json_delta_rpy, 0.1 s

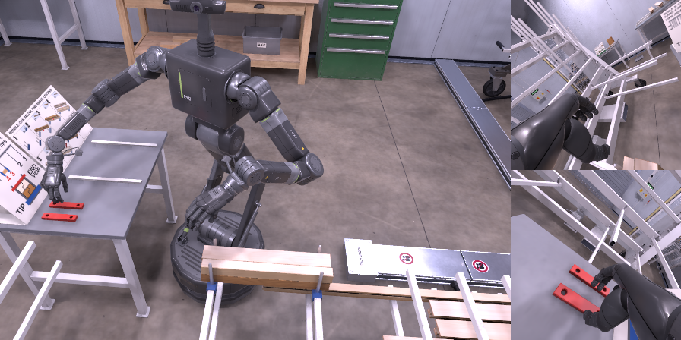R 483 -435 74, 0 1 -100, 87 50 0, 46, tips 15 16 124, 24 77 125, 6 77 125, -10 40 66, -21 39 60. L 432 312 350, 31 -14 -94, -84 42 -34, 60, tips 15 -9 124, 21 -84 125, 4 -84 125, -12 -85 122, -27 -87 109. Base. Camera 1008 874 1261, -63 -40 -66, -55 83 2

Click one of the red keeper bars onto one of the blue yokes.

{"right": {"position": {"x": 0.5, "y": -0.1, "z": -0.6}, "rotation": {"roll": -0.1, "pitch": -0.1, "yaw": -0.2}}}
